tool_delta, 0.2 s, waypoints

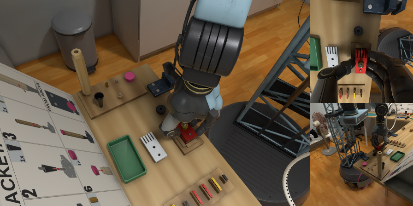R 114 530 291, 3 100 3, 84 -4 54, 29, tips 0 -28 176, 30 25 178, 0 24 178, -30 24 178. Camera 578, 6 83 56, 100 -7 0

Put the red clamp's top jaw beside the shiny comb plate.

R500500490500500500486t500510497i500495499m500494498r500495498
